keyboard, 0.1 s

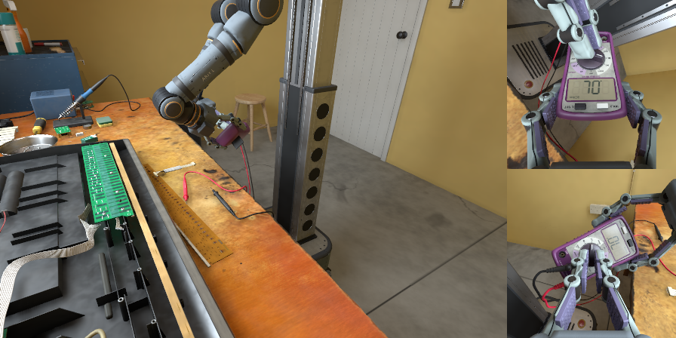R -78 331 902, 73 22 -65, -67 4 -74, 8. L -58 342 838, 64 57 51, 67 -74 -2, 75. Camera 1178, 1 48 88, 100 -2 0

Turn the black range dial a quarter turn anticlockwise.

R> a1 k3 q2 j2 x8 L> x9
